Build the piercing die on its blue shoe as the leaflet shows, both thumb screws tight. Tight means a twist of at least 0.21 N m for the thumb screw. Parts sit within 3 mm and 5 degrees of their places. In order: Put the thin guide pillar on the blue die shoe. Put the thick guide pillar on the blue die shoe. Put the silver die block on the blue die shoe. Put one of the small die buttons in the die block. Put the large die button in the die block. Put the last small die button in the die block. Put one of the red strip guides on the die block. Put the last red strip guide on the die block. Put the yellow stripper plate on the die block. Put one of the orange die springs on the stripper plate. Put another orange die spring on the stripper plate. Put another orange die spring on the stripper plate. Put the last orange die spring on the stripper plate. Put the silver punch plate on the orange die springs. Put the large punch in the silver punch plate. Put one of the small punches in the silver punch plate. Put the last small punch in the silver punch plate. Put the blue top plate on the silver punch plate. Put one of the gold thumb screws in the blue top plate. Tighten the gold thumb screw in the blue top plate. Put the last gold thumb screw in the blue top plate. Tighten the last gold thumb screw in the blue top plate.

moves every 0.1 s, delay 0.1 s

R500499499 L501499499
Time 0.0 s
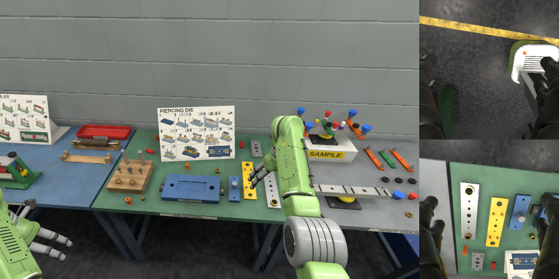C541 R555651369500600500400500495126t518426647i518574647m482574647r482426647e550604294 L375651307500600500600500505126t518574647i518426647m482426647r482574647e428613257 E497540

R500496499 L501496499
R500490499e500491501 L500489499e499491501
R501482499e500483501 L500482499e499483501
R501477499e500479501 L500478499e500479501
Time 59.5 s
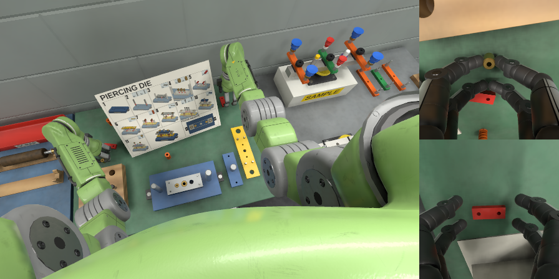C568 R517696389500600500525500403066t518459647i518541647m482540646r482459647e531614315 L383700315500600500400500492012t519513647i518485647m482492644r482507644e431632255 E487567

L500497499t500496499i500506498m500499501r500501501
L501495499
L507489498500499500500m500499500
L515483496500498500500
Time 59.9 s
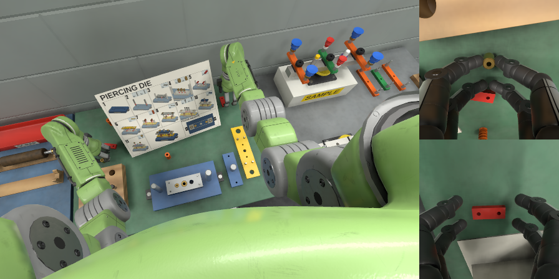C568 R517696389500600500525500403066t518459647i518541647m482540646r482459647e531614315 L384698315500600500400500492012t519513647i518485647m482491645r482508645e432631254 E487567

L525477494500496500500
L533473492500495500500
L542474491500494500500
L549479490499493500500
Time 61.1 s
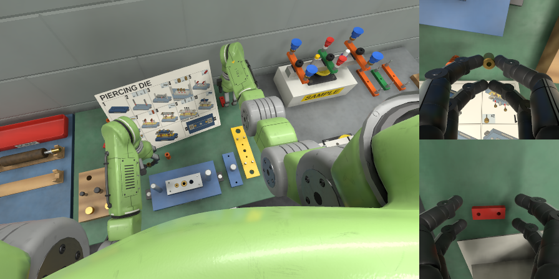C568 R517696389500600500525500403066t518459647i518541647m482540646r482459647e531613315 L442681304498600500408499461011t519513647i518486646m482492645r482507644e446632228 E487567

L553497483500491498500
L552497481500492498500e490499493
L549498480500492498500e490499496
L544500480500493499500
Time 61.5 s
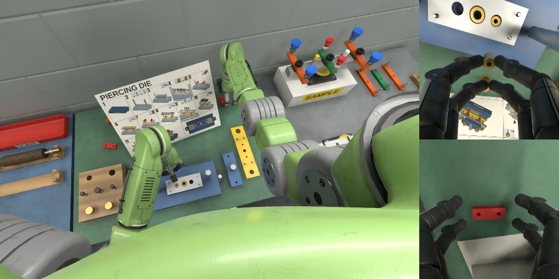C568 R517696389500600500525500403066t518459647i518541647m482540646r482459647e531613316 L464680297499600501414499450011t519513647i518486646m482492645r482507644e442632224 E487567

L534507482499494499500
L524513487499496499500
L514516492500498499500
L507515495500499499500
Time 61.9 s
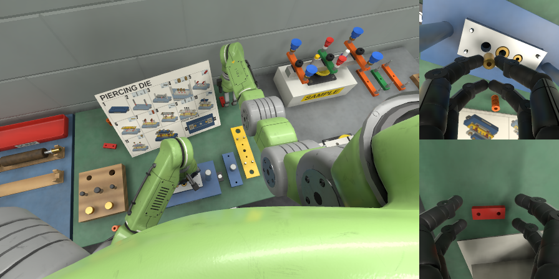C568 R517696389500600500525500403066t518459647i518541647m482540646r482459647e531613316 L475685292499600500417499444011t519513647i518486646m482492645r482507644e440634225 E487567

L503509498
Li500506498r500501500
L500500499500500499500i500505498m500499500
hold
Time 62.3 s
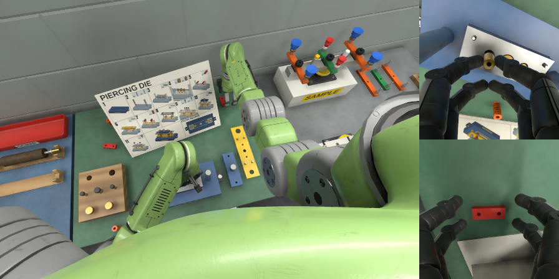C568 R517696389500600500525500403066t518459647i518541647m482540646r482459647e531613315 L476687292499600500417500444012t519513647i518486647m482492645r482508644e439634225 E487567

hold
L500501498500500501500t500496498
L500502498
L500503498500500501500
